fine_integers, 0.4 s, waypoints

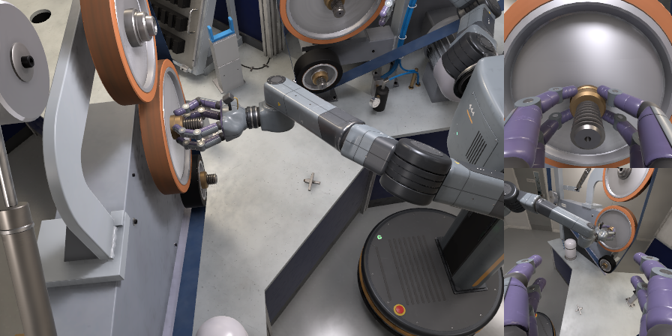R 364 -369 1403, 69 63 -36, 70 -70 13, 151, tips 22 -87 176, 22 87 176, -22 87 176, -22 -87 176. L 875 -128 1274, 100 -3 0, -3 -100 -6, 31, tips 24 23 173, 22 -27 174, -22 -32 175, -22 32 175. Camera 669 640 2187, 3 -55 -83, -99 9 -9
36367,-36855,140328,-21212,-9987,-15414,15130,2211,-8740,17601,2211,8720,17607,-2211,8720,17607,-2211,-8720,17607,87478,-12816,127426,-22100,960,-22069,3104,2421,2336,17329,2211,-2687,17424,-2211,-3220,17503,-2211,3218,17494

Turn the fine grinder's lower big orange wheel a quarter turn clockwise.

36267,-36958,140330,-21198,-9982,-15427,15130,2211,-8739,17601,2211,8718,17607,-2211,8718,17607,-2211,-8718,17607,87319,-13288,127282,-18351,6659,-18593,1619,2211,1165,16878,2211,-183,16476,-2111,-324,16502,-2111,117,16393
